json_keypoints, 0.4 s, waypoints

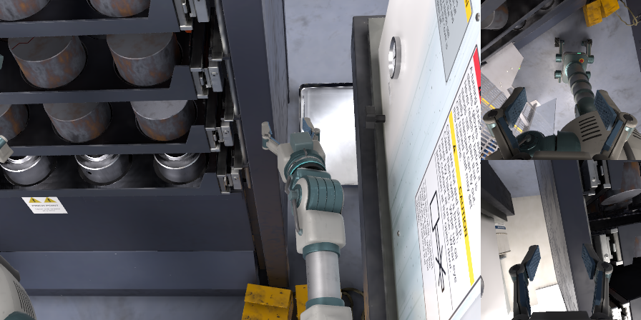R 620 -228 1074, 61 67 -42, -69 71 15, 63. L 276 149 1188, 0 0 -100, 0 -100 0, 96. Base. Camera 47 -643 2185, 37 35 -86, 56 -82 -9
{"right": {"points": [547.1, -308.8, 1124.0, 648.8, -257.8, 1067.6, 591.9, -198.6, 1079.7]}, "left": {"points": [276.2, 148.9, 1307.9, 276.0, 91.0, 1187.8, 276.0, 207.0, 1188.0]}, "base": [0.0, 0.0, 0.000]}

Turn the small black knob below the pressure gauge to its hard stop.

{"right": {"points": [565.6, -303.0, 1059.7, 679.4, -261.0, 1022.2, 643.5, -203.2, 1069.7]}, "left": {"points": [276.3, 149.0, 1307.8, 276.1, 91.0, 1187.8, 276.1, 207.0, 1187.9]}, "base": [0.0, -0.1, 0.000]}
